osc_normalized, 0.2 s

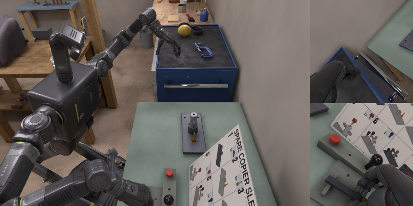R 487 -311 868, 0 -1 -100, 97 23 0, 12, tips 15 33 124, 24 61 125, 6 59 126, -10 41 63, -21 40 56. L 392 429 1059, 0 0 -100, -100 0 0, 96, tips 15 12 123, 21 -106 124, 4 -106 125, -13 -107 122, -28 -104 102. Base. Camera 681 -625 1617, -26 72 -64, 95 30 -6

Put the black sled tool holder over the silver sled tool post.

[0.047, 0.083, 0.122, 0.000, 0.000, 0.000, 0.99, 0.000, 0.000, 0.000, 0.001, -0.001, 0.006, 0.000, 0.000, 0.000, 0.000, 0.000, -0.006, 0.000, 0.000, 0.000, 0.000, 0.000, 0.000, 0.000, 0.000, 0.000, -1.00, 0.000, 0.000, 0.000, 0.000, 0.000, 0.000, 0.000, 0.000, 0.000, 0.000, 0.000, 0.000, 0.000, 0.000, 0.000, 0.000, 0.000, 0.000]
